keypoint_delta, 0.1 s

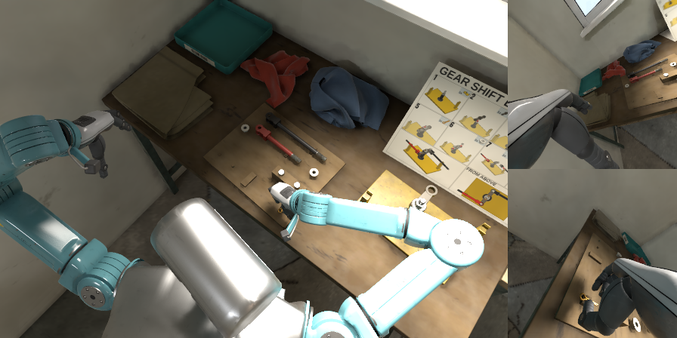R 27 983 375, 1 100 0, -56 0 83, 11, tips 17 28 107, 17 65 108, 6 44 74. L -335 670 396, 0 100 0, -24 0 -97, 96, tips 15 12 123, 21 -106 124, 4 -106 125. Base. Camera 1830, -5 89 45, 100 5 0

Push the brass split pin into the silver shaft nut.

R495510495497500504501500496t500500500i500500500m500500499 L500500500 B500500500
